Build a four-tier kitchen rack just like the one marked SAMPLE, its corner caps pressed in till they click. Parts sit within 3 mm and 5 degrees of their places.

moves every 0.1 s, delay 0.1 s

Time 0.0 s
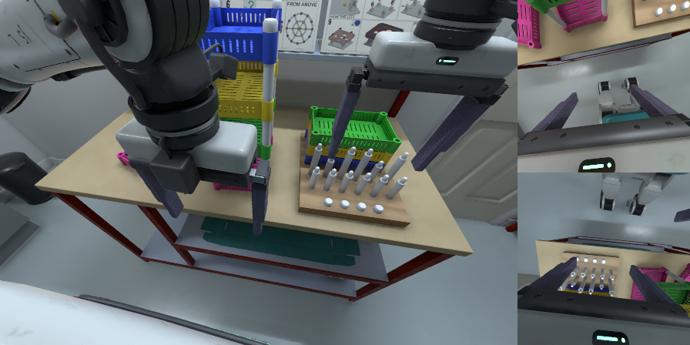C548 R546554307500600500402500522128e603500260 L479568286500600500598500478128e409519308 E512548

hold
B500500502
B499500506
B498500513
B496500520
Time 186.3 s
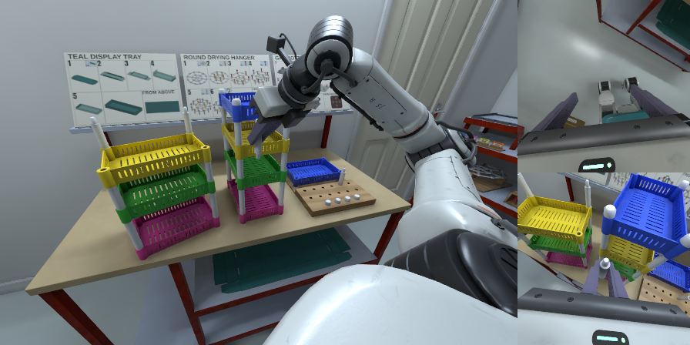C530 R489539364458571557581500559018e576533335 L436575235500600500564500577128e385526184 E449530

R447481487501494500500
R447481488500494501500
R447484487500494501500
R447484487501495501500
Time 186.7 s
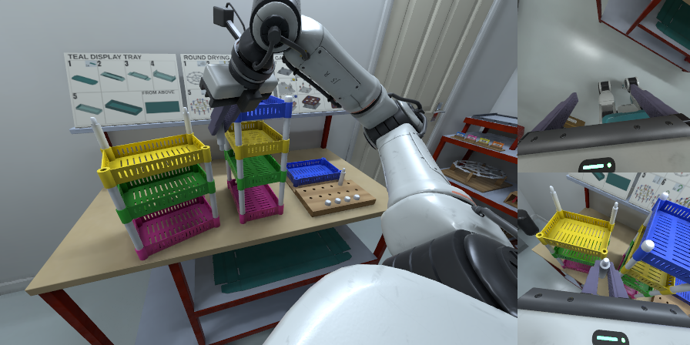C530 R465531359454571553575500566018e555523341 L436575235500600500564500577128e385526184 E449530

R448485488501495501500
R449486489500495501500
R448489490500495501500
R446491490501495501500e458484492
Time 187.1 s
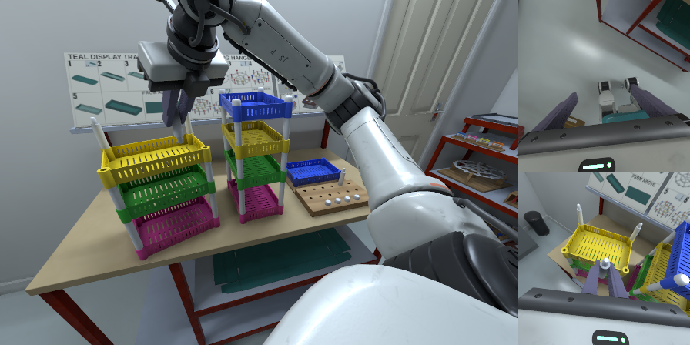C530 R442525353450571549570500571018e534516341 L436575235500600500564500577128e385526184 E449530

R445494488501496501500e458487490
R445498486501496501500e456491488
R446507487500497501500
R451514490500497501500
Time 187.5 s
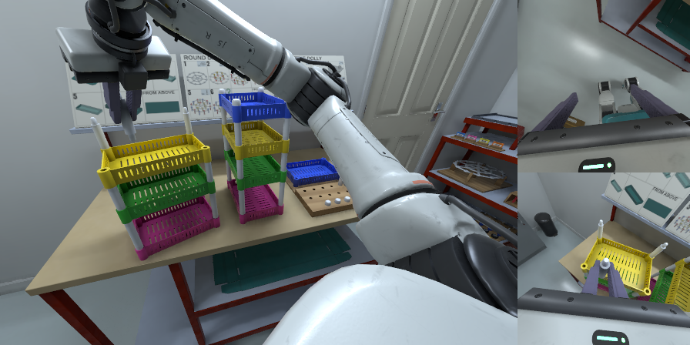C530 R415525347447571546566500575018e515512336 L436576235500600500564500577128e385526184 E449530

R464522493
R478528495
R489525499
R496519501
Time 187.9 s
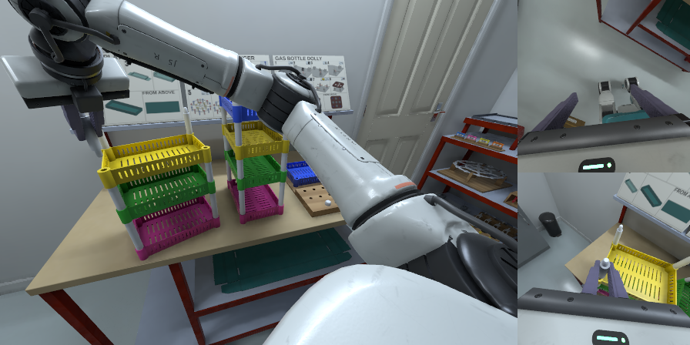C530 R404534345446571545564500577018e507516334 L436575235500600500564500577128e385527184 E449530

R500511501
hold
hold
R500500500
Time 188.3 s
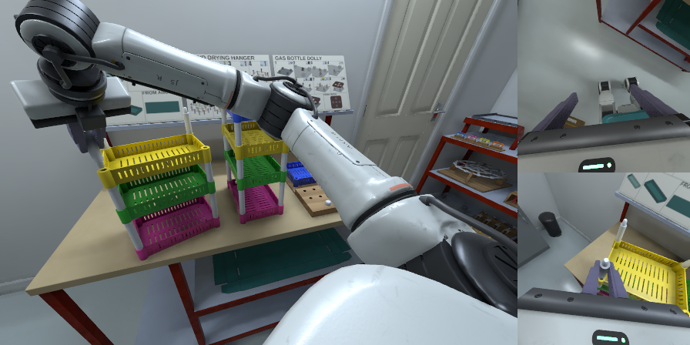C530 R404538346446571545564500577018e508517335 L436575235500600500564500577128e385527184 E449530

hold
R500502500
R501503500
R501505500
R500506500
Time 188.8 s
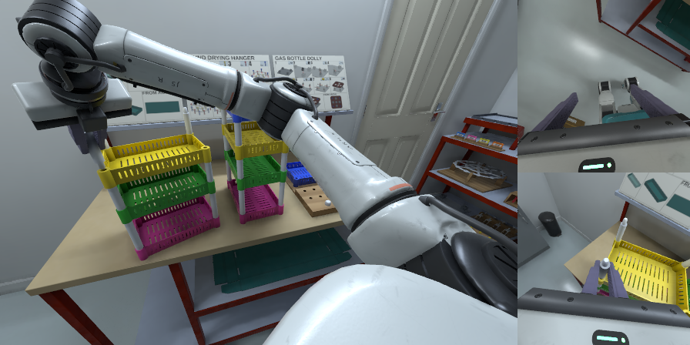C530 R404539346446571545564500577018e508518335 L436575235500600500564500577128e385527184 E449530

R500508500
R500509499
R500507500
R500505500
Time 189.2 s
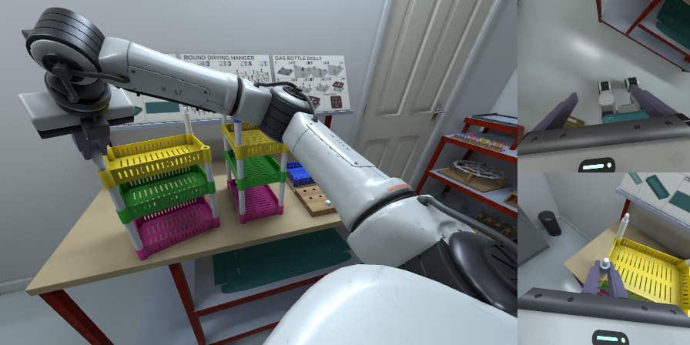C530 R404543345446570546564500577018e508519336 L436575235500600500564500577128e385527183 E449530

R500504500
R500503500500500500515
R500501500500500500512
hold
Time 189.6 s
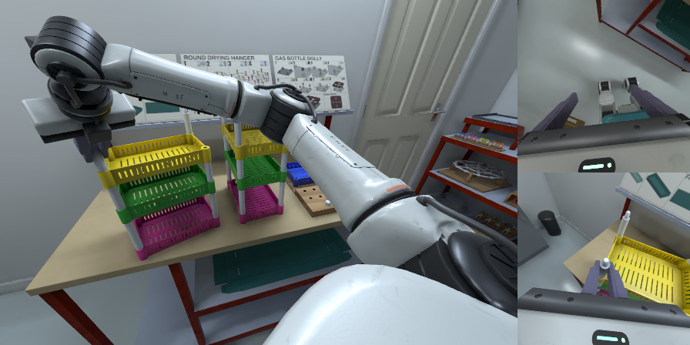C530 R404544345446570545564500577018e509520336 L436575235500600500564500577128e385527184 E449530

R500500500
hold
hold
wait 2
R507492495
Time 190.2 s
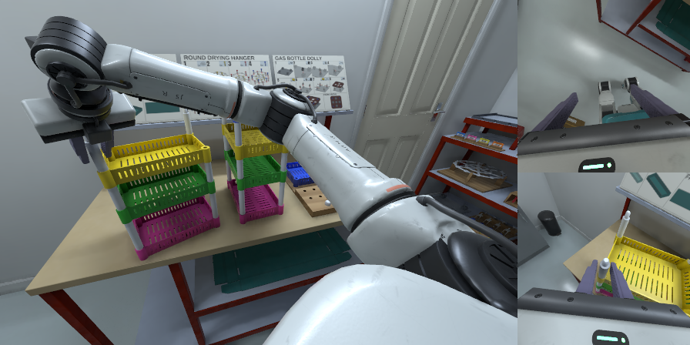C530 R404544345446571545564500577030e509520336 L436575235500600500564500577128e385527184 E449530

R514483488
R519476484
R523475484
R532478490500499499500
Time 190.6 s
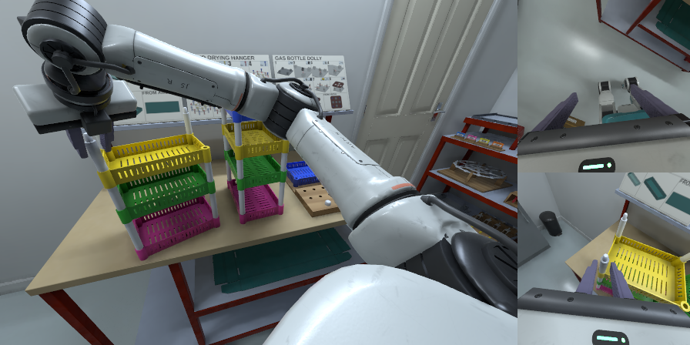C530 R410536340445570545564500577030e512516336 L436575235500600500564500577128e385527184 E449530

R542482497
R549488504500500500500
R553495509
R553501514500501500500e549508508
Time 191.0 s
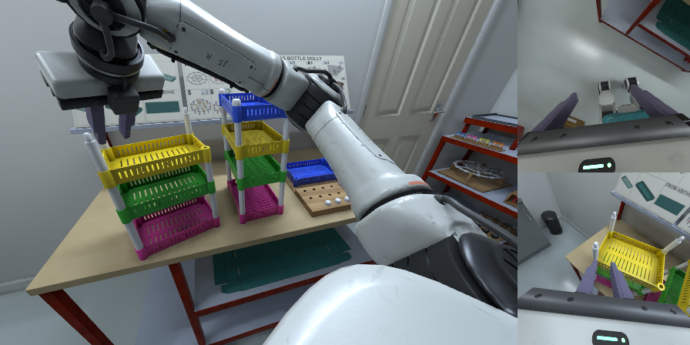C530 R429529340445570546564500577030e529516340 L436575235500600500564500577128e385527183 E449530

R552504518500503499500
R552507520499504499500
R552509521499504499500
R551511521500505499500
